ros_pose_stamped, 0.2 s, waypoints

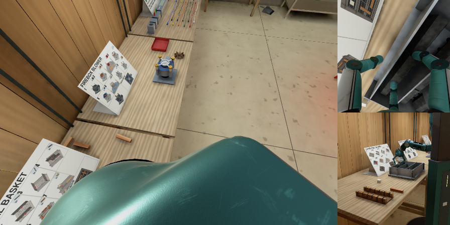R 284 217 81, 10 9 -99, -81 -57 -14, 83, tips 0 -37 152, 49 28 152, -49 28 153. Base. Camera 80 -45 855, 38 -35 -86, -67 -74 0
pose: {position: {x: 0.2839, y: 0.2172, z: 0.0808}, orientation: {x: -0.887, y: 0.457, z: -0.025, w: 0.064}}
gripper: {position: 0.0828}
thumb: {thumb_x: 0.0000, thumb_y: -0.0368, thumb_z: 0.1525}
index: {index_x: 0.0486, index_y: 0.0280, index_z: 0.1524}
middle: {middle_x: -0.0486, middle_y: 0.0281, middle_z: 0.1529}
base: {forward: 0.0000, left: 0.0000, turn_left: 0.000}

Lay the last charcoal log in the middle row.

pose: {position: {x: 0.2838, y: 0.2171, z: 0.0813}, orientation: {x: -0.887, y: 0.457, z: -0.025, w: 0.063}}
gripper: {position: 0.0849}
thumb: {thumb_x: 0.0000, thumb_y: -0.0363, thumb_z: 0.1526}
index: {index_x: 0.0586, index_y: 0.0340, index_z: 0.1524}
middle: {middle_x: -0.0596, middle_y: 0.0341, middle_z: 0.1529}
